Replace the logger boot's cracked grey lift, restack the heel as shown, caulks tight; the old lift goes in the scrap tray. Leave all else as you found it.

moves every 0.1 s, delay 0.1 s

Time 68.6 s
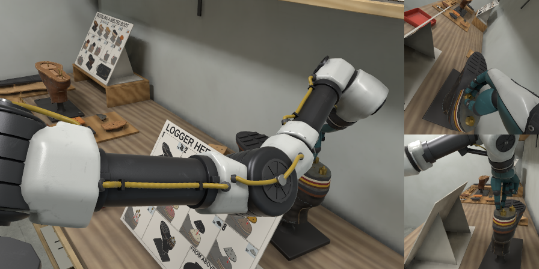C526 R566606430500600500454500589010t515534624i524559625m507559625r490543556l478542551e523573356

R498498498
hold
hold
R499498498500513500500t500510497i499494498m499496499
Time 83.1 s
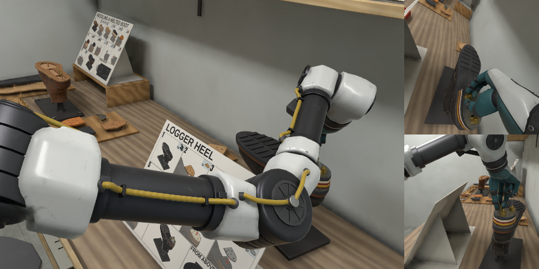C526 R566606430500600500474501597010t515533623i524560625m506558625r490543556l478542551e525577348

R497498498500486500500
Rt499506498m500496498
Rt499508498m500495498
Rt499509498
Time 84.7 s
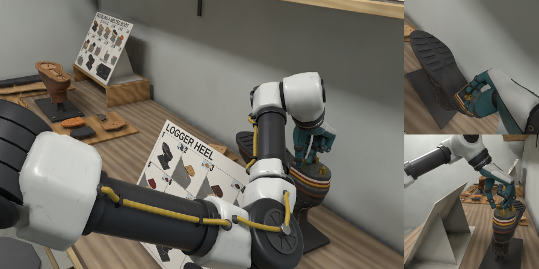C526 R566606430499600500569500573016t515531624i524563625m505561625r490543556l478542551e522588342

R498499500499553500500i500501500m500503500r500499504l501498502
R498499500499553500500t500499500l501498503
R497498500499551500500
R497498500498549500500t501500500r500500502
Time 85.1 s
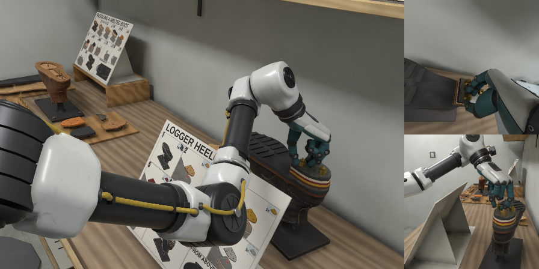C526 R566606430499600501600501506018t514530624i524563625m505563625r490542559l479540553e506592364

R498498499498543500500r500499502l500500502
R497498499499536500500r500500502
R497498498500521500500i500501500m501501500r500500502l500500503
R498498498500508500500r500500502
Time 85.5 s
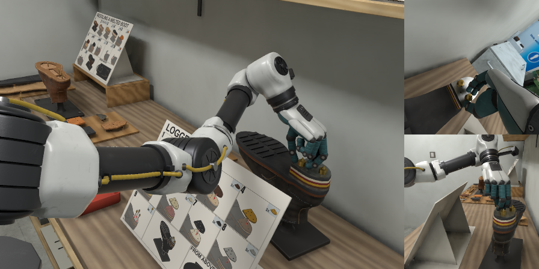C526 R566606431499600500585501447019t515530624i524563625m505564625r490541561l479540555e498579380

Rt500499500r500500502
Rt500499501i500501501r500500502l500500502
hold
Rt500504500i500496500m500496500r500499502l500499502
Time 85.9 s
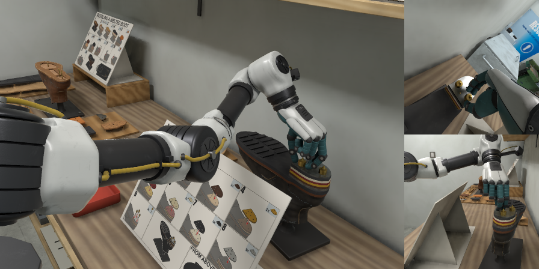C526 R566606430500600500581501441020t515529624i524565625m506565625r490542564l478540558e498577382

R498498499500498500500t500506500i500494500
R499498499i500494500m500496500
R499498499500498499500t500499500i500495500m500496500
R499498498500497499500t500503499i500499499m500499500
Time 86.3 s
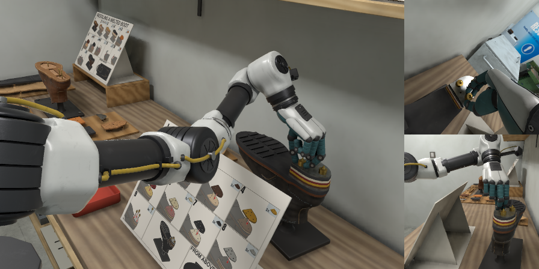C526 R565606431499600500582501443013t515532625i524560626m506561625r490541565l478539559e498577382

R499499498500494500500t501509497i499498498m500498499r500500499l501500499
R499498498500486500500t501514496i499496498m500497498r500500497l501500497
R499498498500475500500t501514496m500496498
R500498498500462500500r500500497
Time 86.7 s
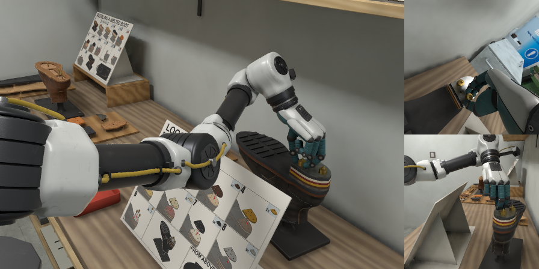C526 R565607431500600500587500451011t515533624i524559625m506559625r490541564l479539558e498581379

R500498498500452500500i499494498r500500497l501501497
R500498498501445500500
R500498498501442500500r500500497
R499498498500440500500r500500497l500500498
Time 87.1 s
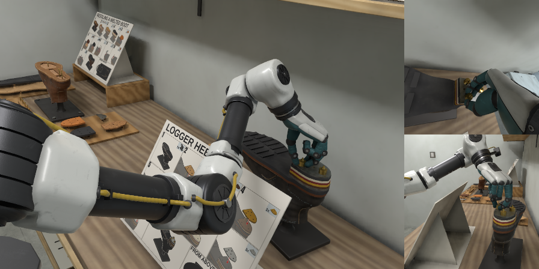C526 R566607430500600500599500511010t515533624i524559625m507559624r490541561l479540555e507593363

R499498499500441500500
R498498499500442500500
R498498499501448501500r499501498l500501499
R498498499501452501500
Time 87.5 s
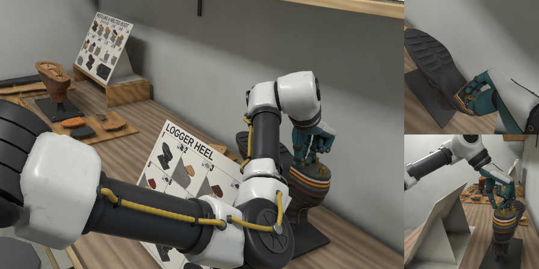C526 R566607430500600499560501580010t516534624i524560625m507559624r491540558l479540553e523587341

R499498500501455501500
R499498500501456501500t499510497i498493498r500501499l500501499
R499498499501457500500
R499498499501461500500
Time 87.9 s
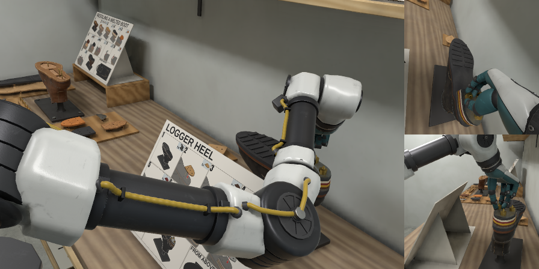C526 R566606430500600499499501600010t516535624i524560625m507559624r490541557l478541552e527579341

R499498499500465500500
R497498499500476500500
Rt499509497r500501499
Rt500511496
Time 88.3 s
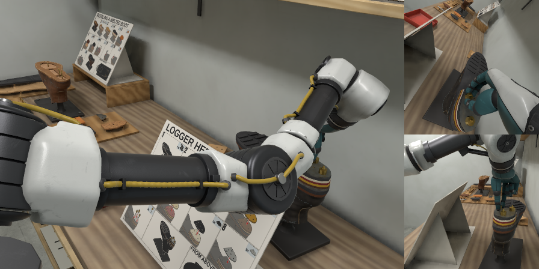C526 R566606430499600500453500588010t515534624i524560625m507559624r490542556l478542551e523572357

hold
Rt500507498i499496499m500498499
R498498499500504500500t500504499i500498499m500499499
R499498498500516500500t500501500i500499500m500499500
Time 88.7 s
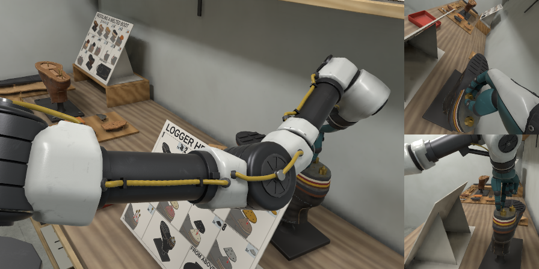C526 R566606430500600500452500588010t515534624i524560625m507559624r490543556l478542551e522572358

R499498498500529499500t500499500i500502500m500502500
R499498498500537499500t500497500i500504500m500504500
R498498498500542500500
R497498499501543501500
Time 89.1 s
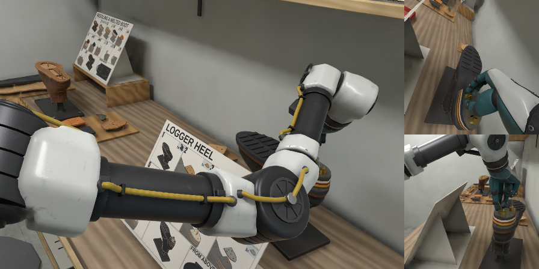C526 R566606430501600499484501599015t515532624i524562625m507562624r490543556l478542551e526578345

R497498500501543500500
R498498500500546500500r500499502l500499501
R498498500500549500500t500499500i500501500m500501501l501498503
R498499500500551500500r500499505l501498505
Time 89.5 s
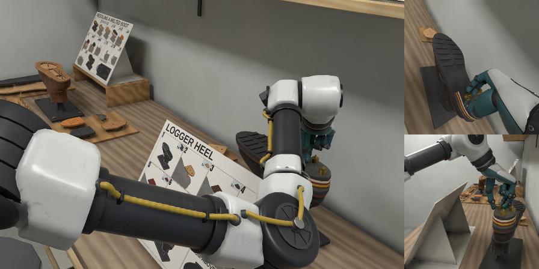C526 R566606430500600500544500590018t515530624i524564625m507563624r490542556l478541551e526583338

R499499500500552500500r500499504l500499503
R499499500500553500500r500499507l500500502
R498499500499554500500l500500502
R497499500498553500500
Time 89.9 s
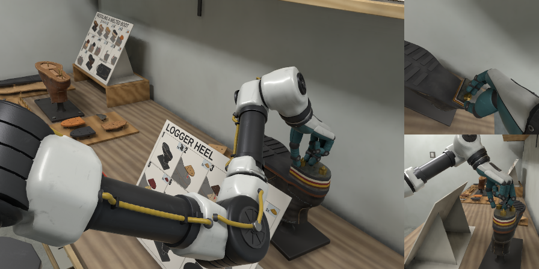C526 R566606430500600501593500538020t515529624i524565625m507564625r490541562l478539555e513593354

R497498500498551500500r500500502l500500502
R497498499499548500500l500500502
R497498499499542500500
R497498499499532500500
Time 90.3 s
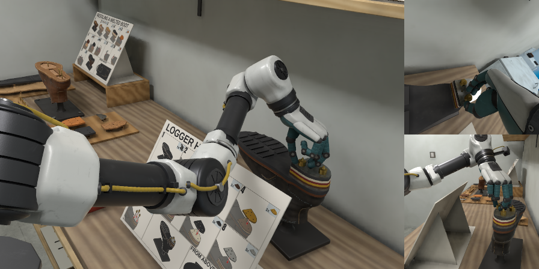C526 R566606430500600501594500467021t515529624i524565625m507564625r490540566l478539558e500586375

R497497499499517500500l501500501
hold
hold
R498498498
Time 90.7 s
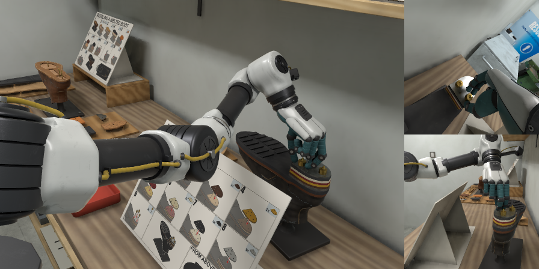C526 R566606431500600500581500441020t515529624i524565625m507564625r490540566l479539559e497577382

Rt500503500i500497500m500496500
R499498499500499500500t500505500i500496500m500495500
R499498499500498500500i500496500m500495500
R499498498500498500500t500499500i500495500m500496500
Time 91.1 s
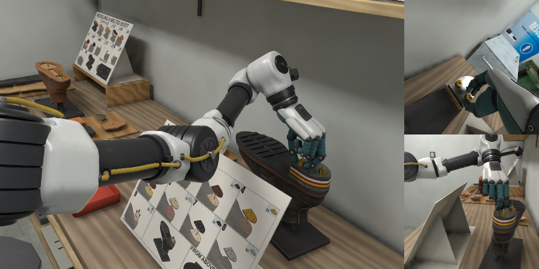C526 R565606430500600500581500442016t515531624i524562625m507561625r490540566l479539559e497577382

R499498498500498500500t501501500i500499500m500499500
R499498498500496500500t501506499i499499500m500498499r500500499
R498498499501493500500t501512497i499498499m499497498r500500497l500500497
R498498498501483500500t501511497
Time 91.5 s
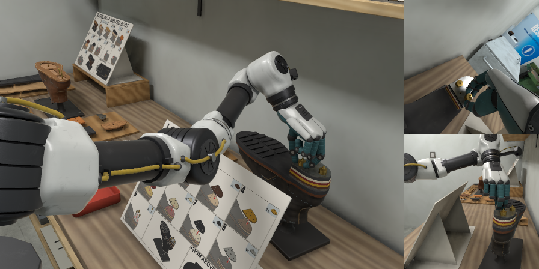C526 R566606430500600500583500445013t515531625i524560625m507559625r490540566l479539559e498578381

R499498498500471500500i499496498m500496498r500500497
R500498498500459500500i499495498r500500497l501500498
R500498498500450500500t500511496i499494498m500496498l501501498
R500498498501444500500r500500497l501501498
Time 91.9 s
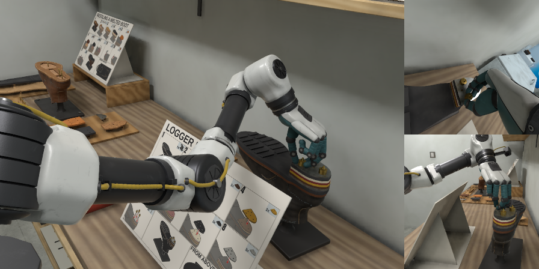C526 R565606430500600500598500479011t516533624i523560625m506558625r490540562l479539556e502588372

R500498499500441500500t499512496r500500497l500500498
R500498499500440500500m500497499l500500498
R499498499501440500500r499501497l500500498
R499497499501444501500
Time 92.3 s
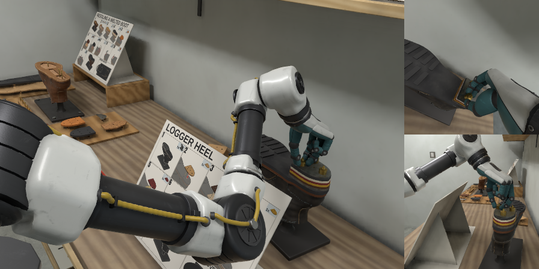C526 R566606430500600499583500555010t516533624i523560625m506557624r491540559l479540553e516592349

R499497499501450501500
R499498499501454501500t498510497r500501499l500501499
R499498499501457500500
R499498499500457500500
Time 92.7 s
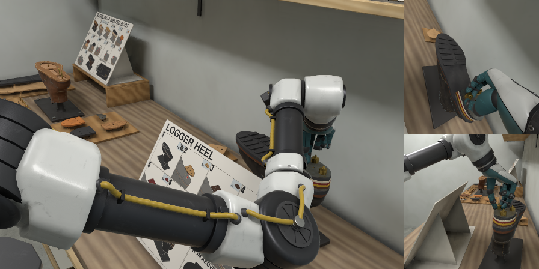C526 R566606430500600499525501597010t515534624i524561625m506558625r490541557l479541552e527581338

R499498499500459501500r500501499l500501499
R499498499500462501500
R499498499501467500500
R498498499501479500500
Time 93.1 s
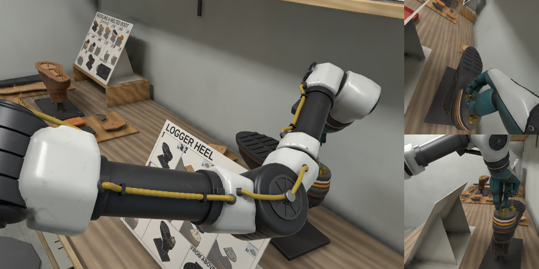C526 R566606430500600499469501595010t515535624i524561625m506559625r490542556l478542551e525576351

Rt499508498r499501500
R498498498t499510497
Rt499506498i499496498m500497499
hold
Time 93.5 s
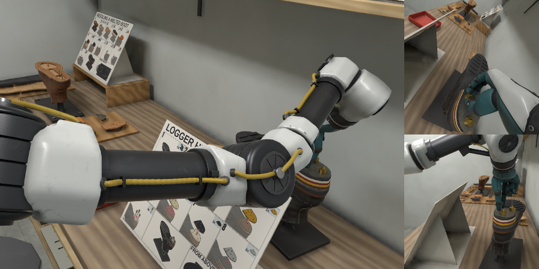C526 R566606430500600500451500587010t514534624i524560625m506559625r490543556l478542551e522571358

hold
hold
R497498497
hold
hold
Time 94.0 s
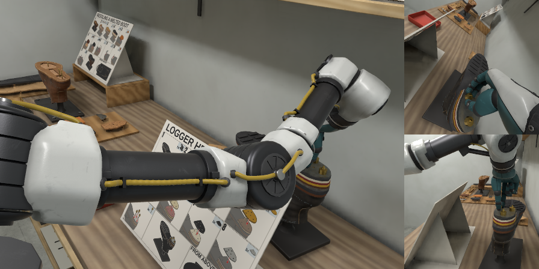C526 R566606430500600500452500588011t514534624i523560624m506559625r489543556l478542551e522572358

Rt500508498
Rt500509498i499495499m500496499
Rt500510497i499494499m500495498
R498497498t500505498i500497499m500498499
Rt500499500i500500499m500499500
Rt500497500i500502500m500502500
Rt500496500i500504500m500504500
